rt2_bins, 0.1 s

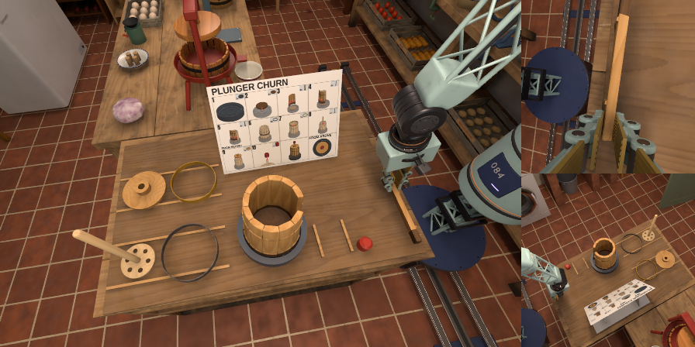R 535 -15 875, -26 6 -96, 96 -1 -26, 15. Camera 1009 291 1593, -6 -50 -86, -99 16 -2

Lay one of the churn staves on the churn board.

0 128 128 125 126 128 129 255
